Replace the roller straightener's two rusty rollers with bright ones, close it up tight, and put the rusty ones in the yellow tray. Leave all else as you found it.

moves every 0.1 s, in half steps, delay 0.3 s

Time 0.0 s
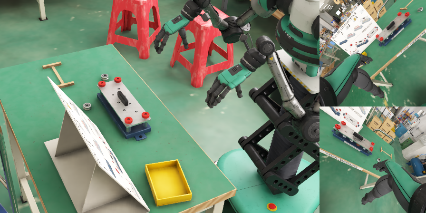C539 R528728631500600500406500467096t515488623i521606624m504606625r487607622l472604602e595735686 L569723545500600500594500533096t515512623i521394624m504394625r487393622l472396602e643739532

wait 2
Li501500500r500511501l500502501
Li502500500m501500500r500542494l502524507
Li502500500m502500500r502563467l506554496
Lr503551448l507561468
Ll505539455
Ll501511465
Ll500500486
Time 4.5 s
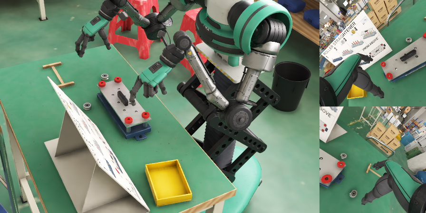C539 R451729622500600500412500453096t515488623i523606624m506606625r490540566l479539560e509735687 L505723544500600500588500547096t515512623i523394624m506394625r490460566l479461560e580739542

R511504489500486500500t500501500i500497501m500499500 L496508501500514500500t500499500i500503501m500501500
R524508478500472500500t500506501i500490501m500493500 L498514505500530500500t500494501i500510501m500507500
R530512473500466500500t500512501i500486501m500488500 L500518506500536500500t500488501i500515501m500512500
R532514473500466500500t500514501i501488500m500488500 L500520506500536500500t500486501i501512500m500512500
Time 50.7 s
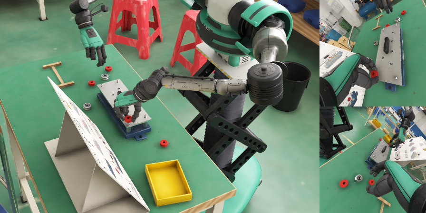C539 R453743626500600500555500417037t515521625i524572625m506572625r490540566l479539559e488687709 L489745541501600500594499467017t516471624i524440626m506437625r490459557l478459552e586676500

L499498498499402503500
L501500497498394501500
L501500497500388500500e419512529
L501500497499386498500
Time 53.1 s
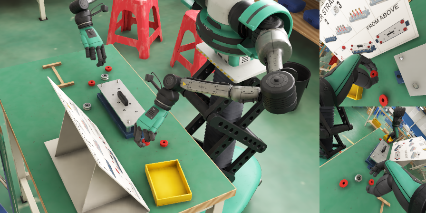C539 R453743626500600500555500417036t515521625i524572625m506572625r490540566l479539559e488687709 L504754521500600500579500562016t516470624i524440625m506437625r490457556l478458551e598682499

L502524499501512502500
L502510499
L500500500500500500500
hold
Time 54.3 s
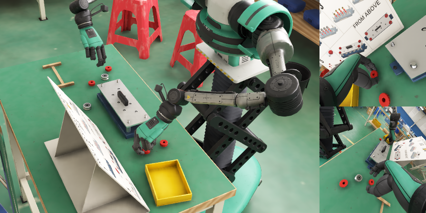C539 R453743626500600500555500417036t515521625i524572625m506572625r490540566l479539559e488687709 L505761521500600500588500547021t516473625i523438626m506436625r490457556l478458551e600684499

L500452504t499505500m500494500l500501503e507480497
L492428514r500502507l501502506e501474497
L487418527m501499500r500500504e489472498
L477420545r500500504l500500503e468476500
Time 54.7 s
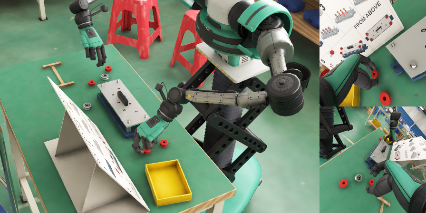C539 R453743626500600500555500417036t515521625i524572625m506572625r490540566l479539559e488687709 L505756521500600500588500547034t516478625i523430625m506429625r490459559l478460554e602682499

R500500500 L467430564l500500502
L460452586r500500502l500500502
L459482599r500500502
L459500604
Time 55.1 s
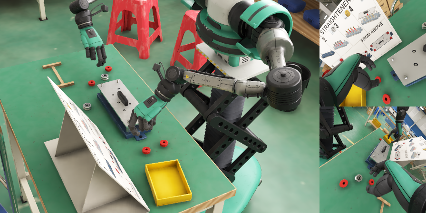C539 R453743626500600500555500417036t515521625i524572625m506572625r490540566l479539559e488687709 L500740530500600500588500547036t516479625i523428625m507428625r490459564l478460558e595677499

L457504605r500501501e395504534
L455502605e398502541
L455498601e402504551
L463510583e422510547
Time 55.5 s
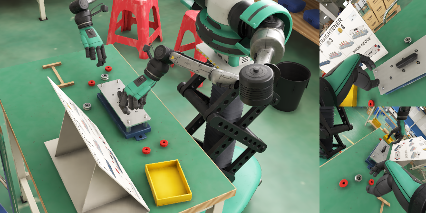C539 R453743626500600500555500417036t515521625i524572625m506572625r490540566l479539559e488687709 L491738552500600500588500547036t516479625i523428625m507428625r490459566l479461559e574678504

L474530559
L484536532
L493532509
L499520498
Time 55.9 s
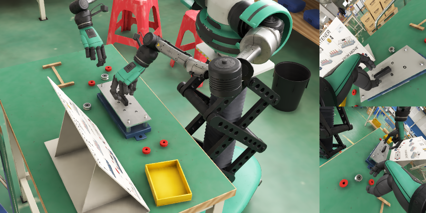C539 R453743626500600500555500417036t515521625i524572625m506572625r490540566l479539559e488687709 L483741569501600499588500547036t516479625i523428625m507428625r490460566l479461559e557680514

hold
L500500500
hold
hold
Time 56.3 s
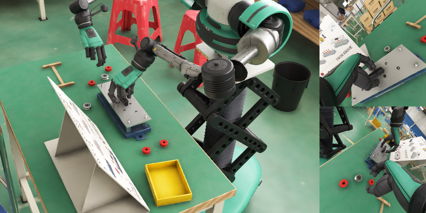C539 R453743626500600500555500417036t515521625i524572625m506572625r490540566l479539559e488687709 L482746570500600500588500547036t516479625i523428625m507428625r490460566l479461559e556683515

hold
Lt499496500i500503500m500504500
Lt499495500i500504500m500505500
Lt500495500m500505500
L501500502t500495500i500504500m500505500
L498500501t500495500i500504500m500505500
Lt500495500m500505500
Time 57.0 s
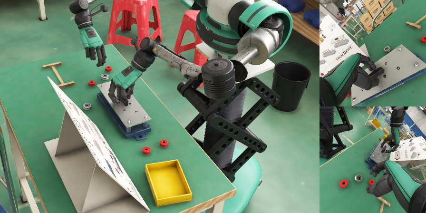C539 R453743626500600500555500417036t515521625i524572625m506572625r490540566l479539559e488687709 L482746571500600500588500547029t515475625i523431625m507432625r490460566l479461559e556683515

L500500500t500496500i500504500m500505500
Lt500495500i500504500m500505500
Lt500501500i500504500m500505500
Li500504500m500505500
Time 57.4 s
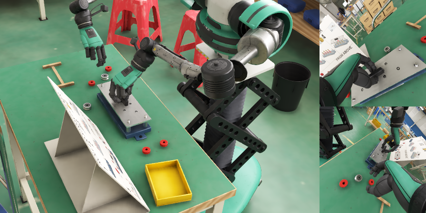C539 R453743626500600500555500417036t515521625i524572625m506572625r490540566l479539559e488687709 L481746571500600500588500547018t515470625i523435625m507438625r490460566l479461559e555683515

Li500504500m500501500
L500498500i500504500
Li500504500
Lt500499500i500504501
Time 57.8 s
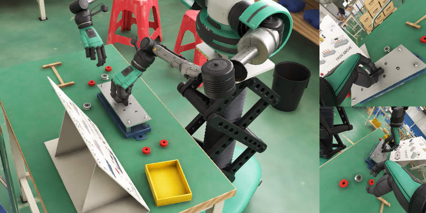C539 R453743626500600500555500417036t515521625i524572625m506572625r490540566l479539559e488687709 L482746571500600500588500547014t515470625i523440625m507443626r490460566l479461559e556683515

Lt500497500i501500500m500501500
Lt501489497i499504498m499505498r500500499l500500499
Lt502481494i498507496m499509496r500500497l501500497
Lt502477492i498511496m499511495
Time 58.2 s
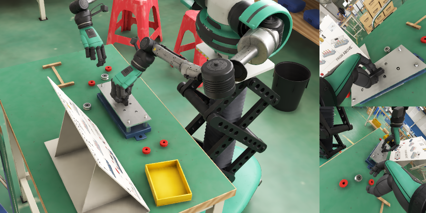C539 R453743626500600500555500417036t515521625i524572625m506572625r490540566l479539559e488687709 L481746571500600500588500547013t515470625i524443626m507442626r490460566l479461559e555683515

L500494500i498510496r500500497
L500492500i498511496m499511495r500500497l501500498
L500488500l500500498
L500482500r500500497l500500498
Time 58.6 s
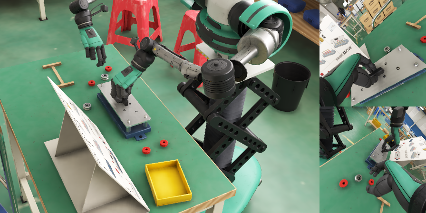C539 R453743626500600500555500417036t515521625i524572625m506572625r490540566l479539559e488687709 L482746571500600500588500547009t515467624i524443625m506443625r490460563l479461557e555683515

L502474499t502478492r500500497l500500498
L502466499
L502464499r500499498l500499498
L501468497e503482497
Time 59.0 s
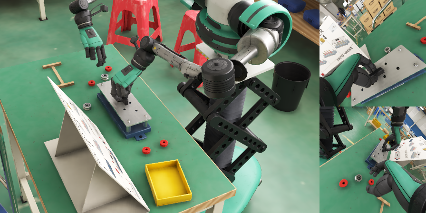C539 R453743626500600500555500417036t515521625i524572625m506572625r490540566l479539559e488687709 L482744571500600500588500547009t515467624i523444625m505444625r491460560l479461554e556682515

L502480499e500486500
Lr499499499l500499499e500492500
hold
hold
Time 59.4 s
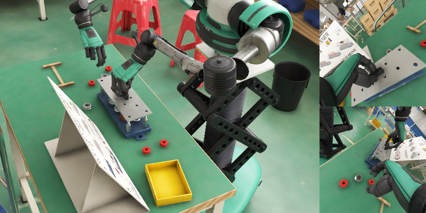C539 R453743626500600500555500417036t515521625i524572625m506572625r490540566l479539559e488687709 L482737570500600500588500547008t515467624i523444625m505444625r491459558l479460552e556679514

L521496511i498510496m500511494r500499499l500499499
L545496523
L568496538
L579498549e498502501
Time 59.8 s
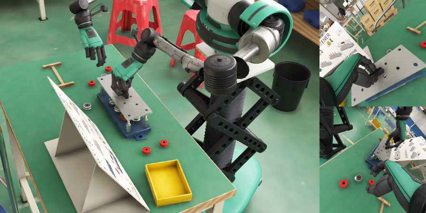C539 R453743626500600500555500417036t515521625i524572625m506572625r490540566l479539559e488687709 L482737570500600500588500547008t515467624i523444625m505444625r490459557l478459552e556679514

L581508550e491504505
L577522545e490514508
L557550532e491530510
L534572517e494536511
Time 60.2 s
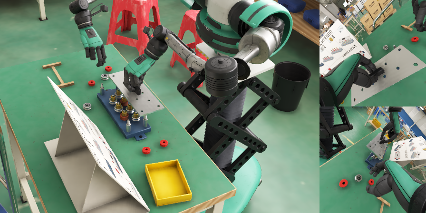C539 R453743626500600500555500417036t515521625i524572625m506572625r490540566l479539559e488687709 L497737579499600500588501547008t515467624i523443625m506444625r490458556l478458551e556680514

L520580507e498538507
L510568503500502500500e502532506
L504548500e501522504
L503528501e501514502
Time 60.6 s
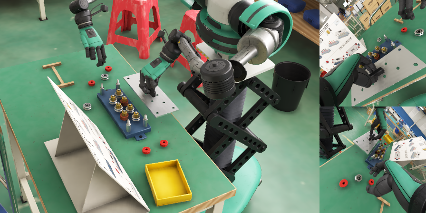C539 R453743626500600500555500417036t515521625i524572625m506572625r490540566l479539559e488687709 L507750585500600500588500547008t515467624i523444625m506444625r490458556l478458551e555687516

L503512501e500506500
hold
hold
R508492482500514500500t500504500i500498500m500498500 Lt501483494i499507497m499508496r500499500
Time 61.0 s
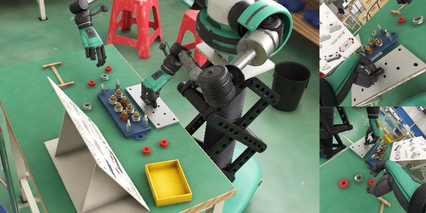C539 R453743626500600500555500417036t515521625i524572625m506572625r490540566l479539559e488687709 L508759585500600500589500546008t515467624i523444625m506444625r490458556l478458551e555691517

R518484463500528500500t500503499i499500500m500499500 Lt500494498i500503499m500503498
R524480450500536500500t501510498i499497500m500496499r500501499l500500499 Lt500501500i500499500m500499500r500501500
R522482446500538500500t500502500i500497500m500497500r500501500l500500501 Lt500501500i500499500r500501500
R522486445498538501500t500505499m500498499r500500499l501500500 Lt500502500i499498500m500499500
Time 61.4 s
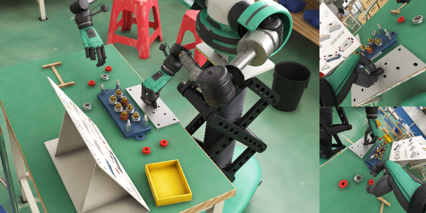C539 R454742623500600500549500413034t515523625i524571625m506571625r490540566l479539559e488687709 L508759585500600500589500546009t515467624i523443625m506444625r490457556l478458551e555690517

R524488446498538501500t499497501i501499500m500500501r500500501l500500501 L501496502t500502500i500498500m500498500
R525490448500538500500t500502500i500499500m500499500 L502478499t500505500i500494500m500493500r500500501l500501501
R524494446500538500500t501509498i499496499m500495499r500500498l500500498e491492487 L503458492t500510500i500489500m500486500r500502503
R525496443498538501500t500498500i500500501m500499500r499500500l500499500 L503446475t500511500i500486500m500485500r500501506l501502505
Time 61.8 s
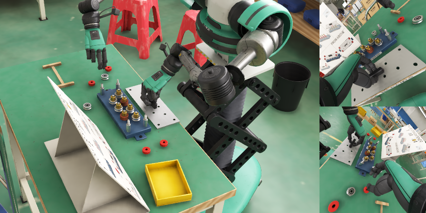C539 R459738612500600500523500403025t515528624i524569625m506568624r490540565l479539559e488686709 L508759585500600500589500546013t515470624i523441625m506442625r490458556l478458551e555690517

R525496443500538500500i500501501m500501501 L507442457t500507500m500490500l501501503
R528496444500538500500m500503501r500500501l500500501 L514448441m500496500r500500503l501501506
R528496444501540502500 L520456428r500500502e577462449
R529500446500540500500 L510462415r500500502l500501504e589462453
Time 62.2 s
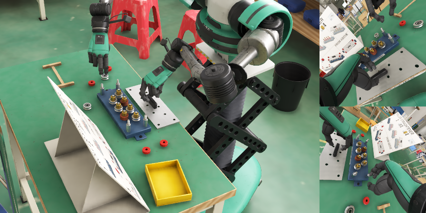C539 R464737601500600500496500400022t516530623i523567625m506566625r490540565l479539559e485686704 L509750582500600500589500546037t515480624i523428625m506427625r490460561l478460554e560685512

R527502447498538501500 L499466404r500500502l500500502e601470457
R524502446498538501500 L501474397r500500502l500500501e609478467
R523504444500540500500 L512486397r500500502e613486476
R525502443500540500500 L522492401
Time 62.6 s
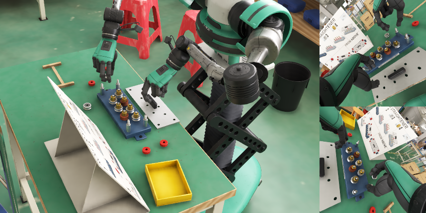C539 R470737589500600500467500405028t515525624i524568626m506568625r490540566l478539559e481688695 L511741565500600500589501546041t514481624i523425625m506425625r490460564l479461559e579677502

R527502442500538500500 L529496408
R530500444501538502500 L535502414
R530500445501538502500e496508412 L539506418
R529498446500538500500e500506412 L541512422
